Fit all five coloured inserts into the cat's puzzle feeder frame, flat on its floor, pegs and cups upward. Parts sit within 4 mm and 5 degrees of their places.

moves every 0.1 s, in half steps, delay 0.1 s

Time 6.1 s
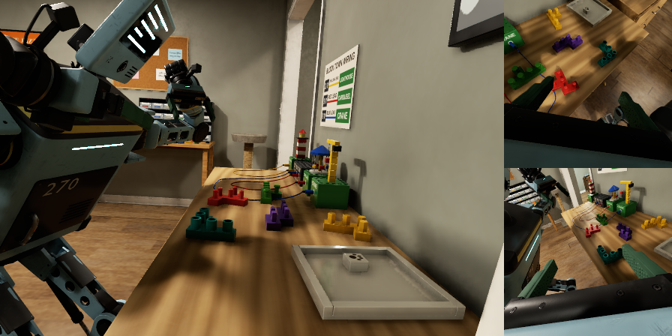C509 R444505376530531590595503468110e381549315 L454505494541569441418500443110e437516585

hold
R500502500
R500506502496498500500
R498514504490494498500e498488496
R496522506484490497500e494480492
R494532506478486497500e490474488
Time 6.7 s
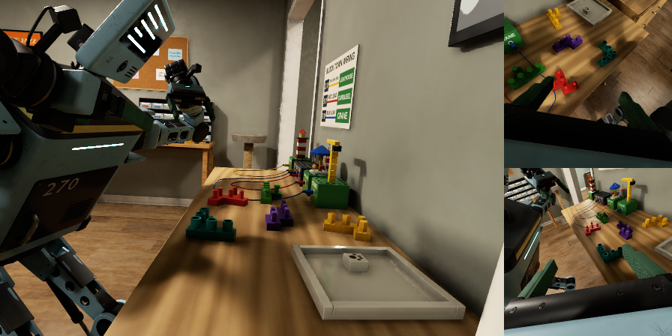C509 R444507377528534590595501469110e381548314 L454504494541569441418500443110e437516585

R492542504474484495500e490470488
R490550500472480495500e488468488
R484554495470476497500e483462485
R478558487470472497500e482460487
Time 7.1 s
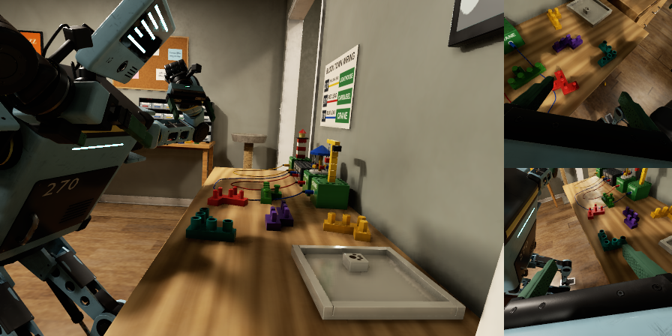C509 R442515377519549585598494482110e379542312 L454505494541569441418500443110e437516585

R473560479470472499500e476458487
R469560473472472501500e476458489
R465556467476470501500e474462491
R461552463480470503500e468464491
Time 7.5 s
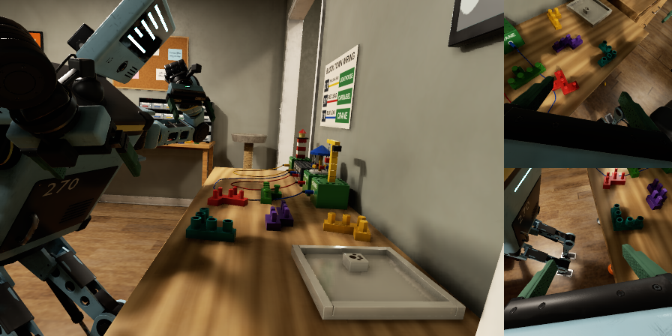C509 R437528374503566575600491504110e374533309 L454505494541569441418500443110e437516585

R457546462484472505500e468468493
R457540462488474506500e468474495
R459534464492476506500e470476497
R461530469496480506500e470482497
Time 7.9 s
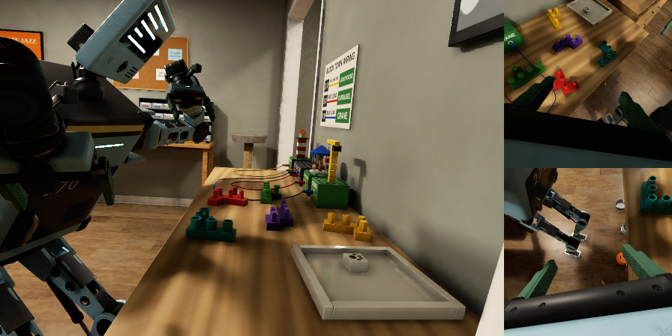C509 R427539364484575564596496528110e366525307 L454504494541569441418500443110e437516585

R467522473498484504500e476486499 Le502502498
R473516479500488504500e480490499
R481512485500492504500
R490506492
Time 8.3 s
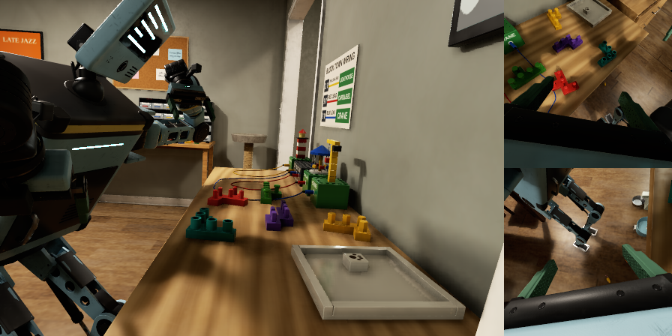C509 R420543359475575562592499538110e362523307 L454504494541569441418500443110e438516585

R498502498
hold
hold
hold
R500500500 B500499503
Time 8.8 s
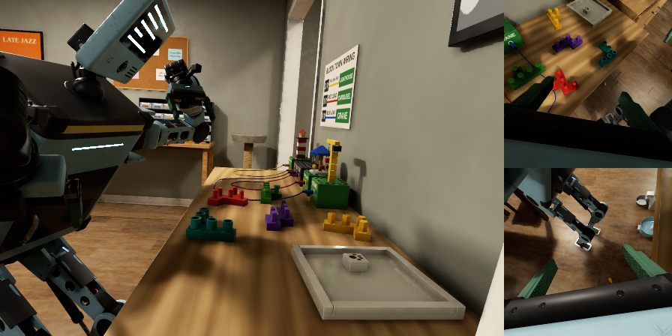C509 R419544359474575561592500540110e361522307 L454504494541569441418500443110e438516585

B499497509
B499495519
B499492528
B498489537
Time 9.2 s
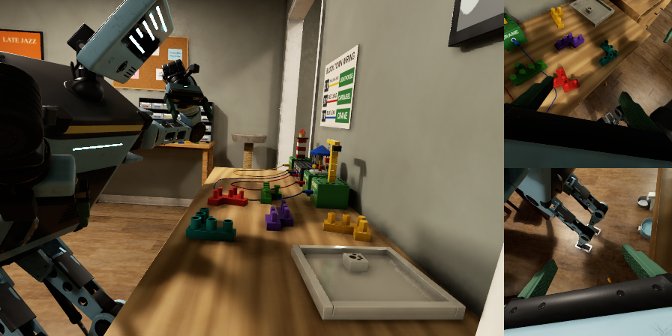C509 R423544360470575559590500544110e368522306 L451504497544569443421500439110e430516587

B498486546
B498484554
B498482560
B497480566
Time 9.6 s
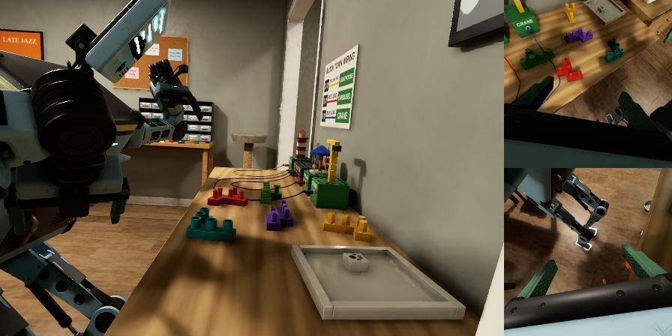C509 R433544364463575555583500556110e383522303 L443504503551569449430500429110e414516590

B497478571
B497477576
B497477579
B497476582
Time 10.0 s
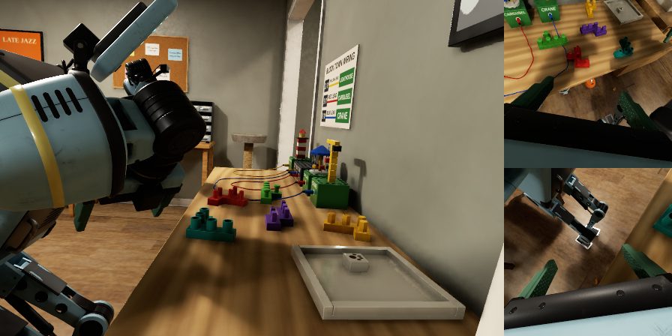C509 R448544373452575546569500573110e411522303 L428504511561569462447500415110e381516589

B497475582
B497475581
B498476580
B498477577
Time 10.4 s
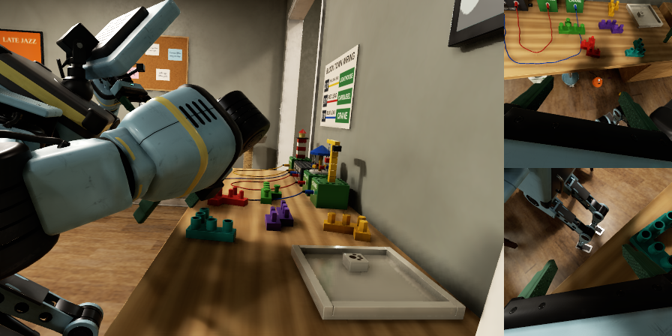C509 R464544389441575531546500589110e451522313 L406504516569569480472500404110e336516577

B497478574
B497480569
B498482564
B498483557
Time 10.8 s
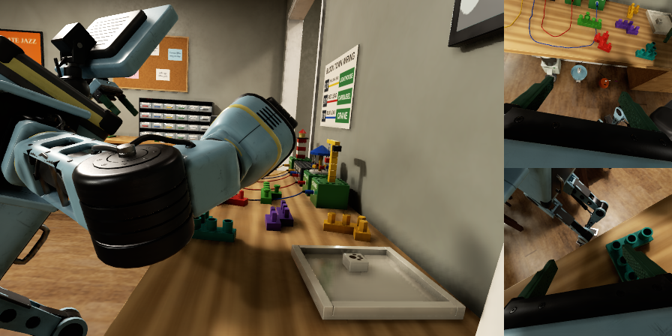C509 R472544402436575519529500596110e471523323 L391504517572569493490500400110e314516565

B498485550
B498487542
B498490534
B499493524
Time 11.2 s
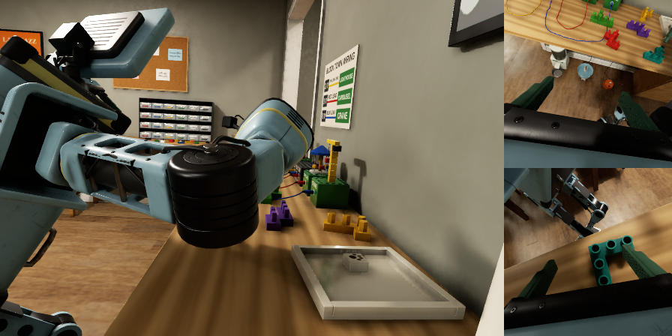C509 R477544414434575509514500599110e490522338 L379504515572569505506500400110e293516548

B499496514
hold
hold
hold
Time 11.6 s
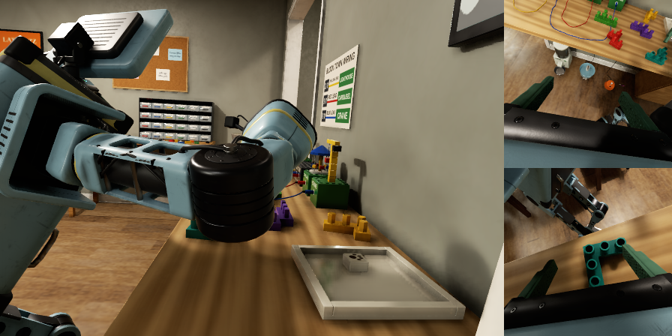C509 R477544416434575507511500599110e493522341 L377504514572569506508500400110e290516545

hold
hold
hold
R498512500500500500460
R498524500500500500460
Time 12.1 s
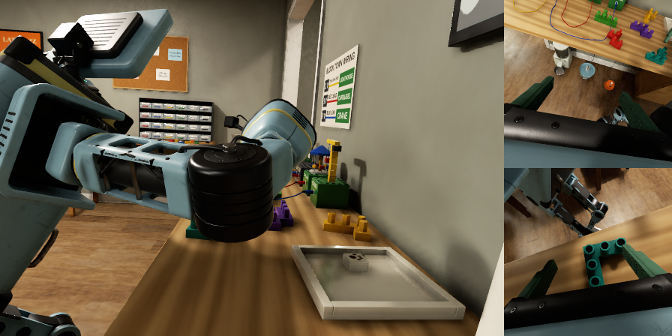C509 R477544416434575507511500599110e493522340 L377504514572569506508500400110e290516545

R498528500500500500460
R498528500500500500460
R498530500500500500460
R498528500500498500471
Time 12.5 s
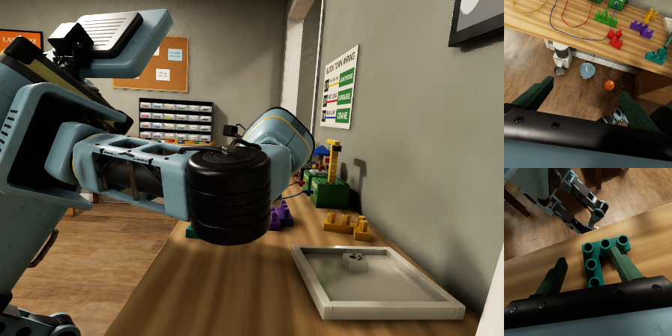C509 R477551416434575507511500599059e492523339 L377504514572569506508500400110e290516545

R498524500
R500520500
R500520500
R500522500
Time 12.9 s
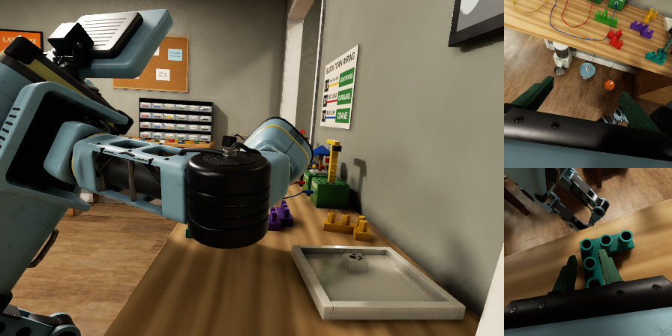C509 R477555416434575507511500599037e492524339 L377504514572569506508500400110e290516545

R500520500
R500516500
hold
hold
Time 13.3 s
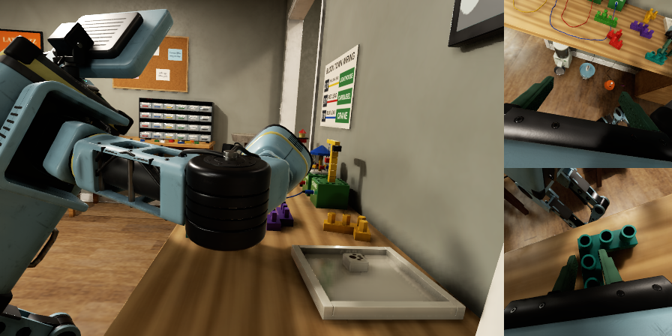C509 R477559416434575507511500599037e492525339 L377504514572569506508500400110e290516545

R500500500500500500473
hold
hold
hold
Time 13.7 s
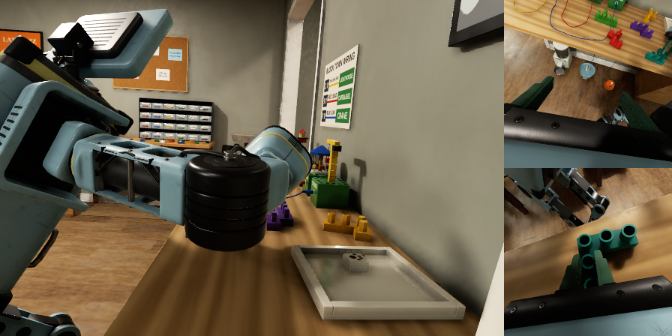C509 R476560416434575507511500599022e491525339 L377504514572569506508500400110e290516545

hold
hold
R500488500
R500474500
R498458500
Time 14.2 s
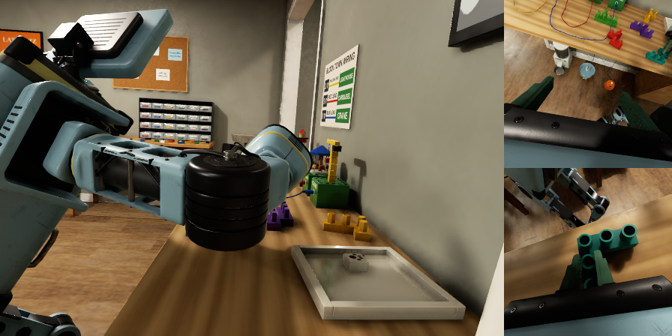C509 R477558416434575507511500599022e492525339 L378504514572569506508500400110e290516545

R498450498
R500448498
R502456500
R500474500
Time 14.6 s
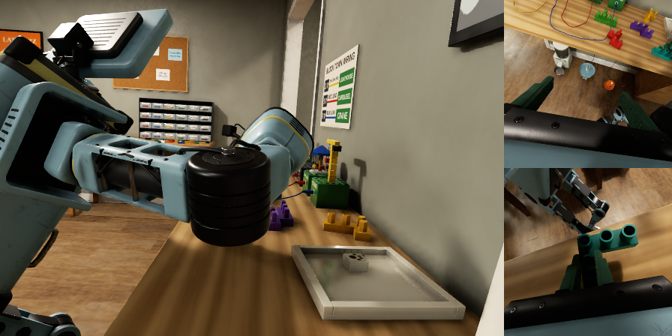C509 R476548416434575507511500599022e492523339 L377504514572569506508500400110e290516545

R500490500
R500498500
hold
R500500500500502500500
R504492500500508500500
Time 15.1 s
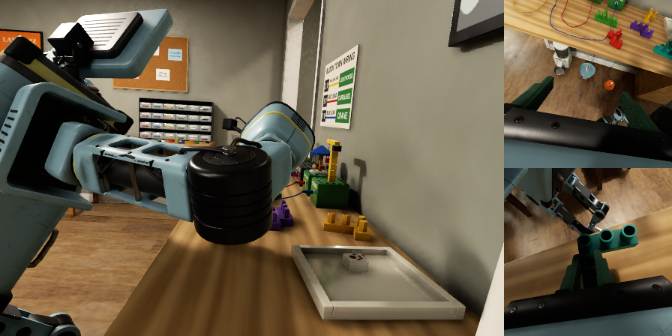C509 R476546416434575507511500599022e492523340 L377504514572569506508500400110e290516545

R508486500500516500500
R520484499500524500500
R530484497500530500500
R536486495502534500500
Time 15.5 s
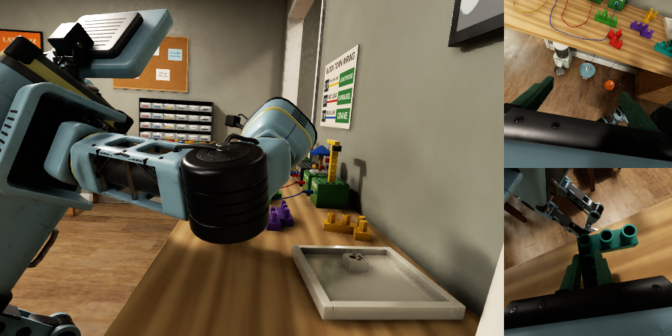C509 R479543416435575514521501598022e491522337 L377504514572569506508500400110e290516545

R536490495502536500500
R536494495500538500500
R538494495500538500500
R538494495500536500500
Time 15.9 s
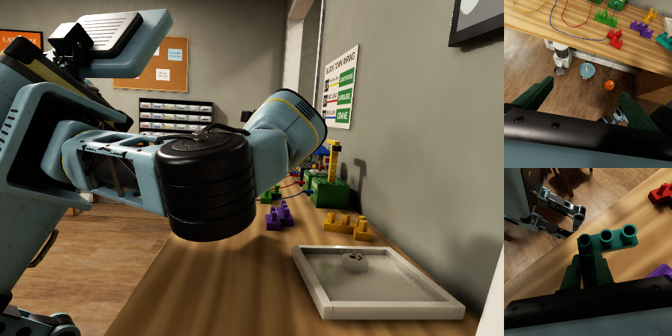C509 R486541415441575531547500588022e486519331 L377504514572569506508500400110e290516545

R538496495500536500500
R536498495500536500500
R536500493500538500500
R536498495500538500500
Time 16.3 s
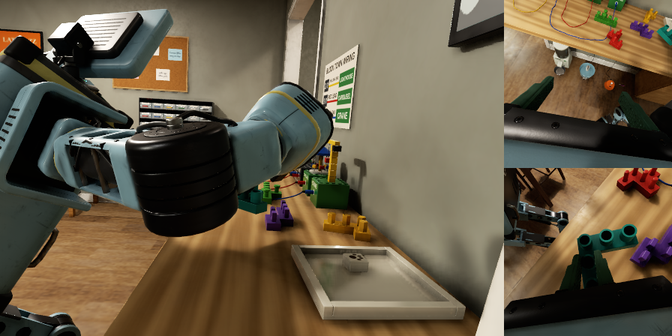C509 R495540414452574546569500572022e481516325 L377504514572569506508500400110e290516545

R536498495500536500500e479496479
R538498495500536498500
R538498493500536498500
R536500491500536500500
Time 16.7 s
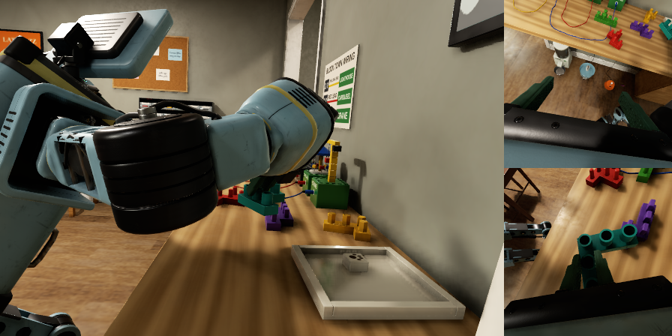C509 R503540413466575557586500551022e476514321 L377505514572569506508500400110e290516545

R534500493502536500500
R536500493500538500500
R536500491500538500500
R536500491500536500500
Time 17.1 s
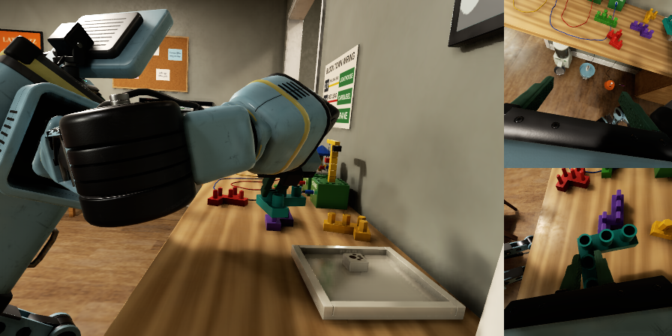C509 R512540411485575565598500521022e470511317 L377504514572569506508500400110e290516545

R536500491500536500500
R536500491500538500500
R536500489500538500500
R536500489500536498500
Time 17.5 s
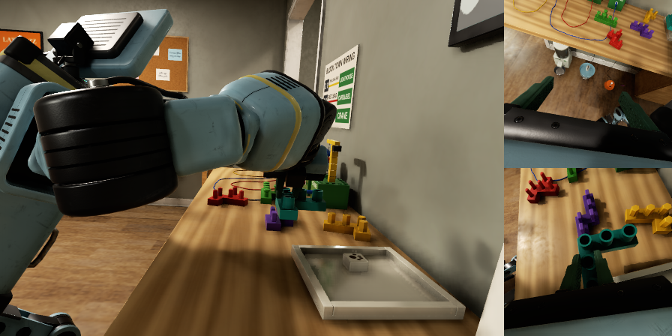C509 R520540409504575566600501494022e467508315 L377504514572569506508500400110e290516545

R536502489500536498500
R536502489502536500500e494496498
R536502489502538500500
R536500487500538500500
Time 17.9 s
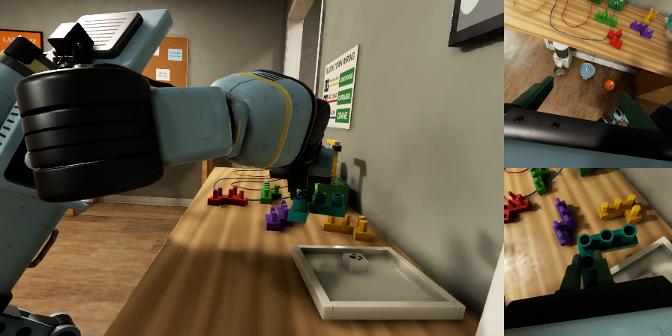C509 R527541408520574564595501470022e466507314 L377504514572569506508500400110e290517545

R536500487500536500500
R536500487500536500500
R537502485500538500500
R537502485500538498500
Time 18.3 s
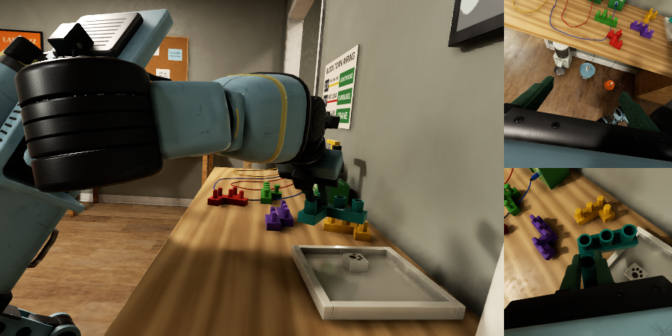C509 R536541404538574555582501442022e466504315 L377504514572569506508500400110e290517546

R537502485500536498500
R537504485500536500500
R537504485500538500500e520510511
R537506485500538500500e524518513
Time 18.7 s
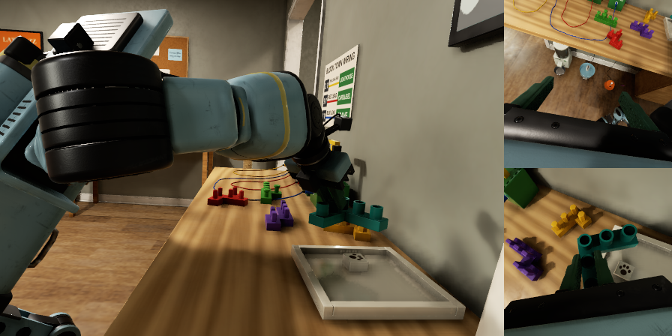C509 R544542401552574542563501422022e469505317 L377504514572569506508500400110e290517545

R537506483500538500500
R535508485500536500500
R535510485500536500500
R535514485500536500500
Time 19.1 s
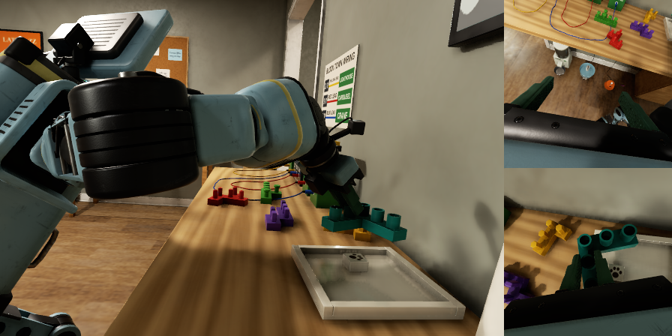C509 R551543398561574527539501408022e475509321 L377504514572569506508500400110e291517546

R535518485500536500500
R527522487498532500500
R516522491498526500500
R508522492500516500500
